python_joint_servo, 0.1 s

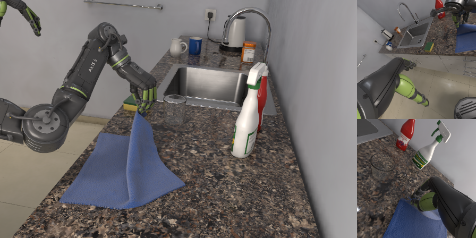R joints 66 27 -40 85 20 -112 65, 605 -263 121, 2 1 -100, 72 -70 1, 0, tips 16 37 125, 22 50 126, 8 52 126, -13 47 121, -27 49 109. L joints 127 31 -81 123 95 -98 93, 350 59 286, 0 0 -100, -100 0 0, 96, tips 15 12 123, 21 -106 124, 4 -106 125, -13 -107 122, -28 -104 102. Torso joints 422. Camera 189 -991 504, 54 71 -45, 81 -58 6
right.servo_j([1.148, 0.466, -0.703, 1.488, 0.348, -1.947, 1.140])
right.gripper.move(0.000)
right.move_thumb(0.016, 0.037, 0.125)
right.move_index(0.022, 0.050, 0.126)
right.move_middle(0.008, 0.052, 0.126)
right.move_ring(-0.013, 0.047, 0.121)
right.move_little(-0.027, 0.049, 0.109)
left.servo_j([2.221, 0.538, -1.406, 2.149, 1.663, -1.709, 1.617])
left.gripper.move(0.096)
left.move_thumb(0.015, 0.012, 0.123)
left.move_index(0.021, -0.106, 0.124)
left.move_middle(0.004, -0.106, 0.125)
left.move_ring(-0.013, -0.107, 0.122)
left.move_little(-0.028, -0.104, 0.102)
torso.move(0.422)

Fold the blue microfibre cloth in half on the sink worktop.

right.servo_j([1.078, 0.452, -0.719, 1.580, 0.325, -1.990, 1.205])
right.move_thumb(0.021, 0.081, 0.100)
right.move_index(0.018, 0.026, 0.113)
right.move_middle(0.005, 0.038, 0.118)
right.move_ring(-0.013, 0.048, 0.121)
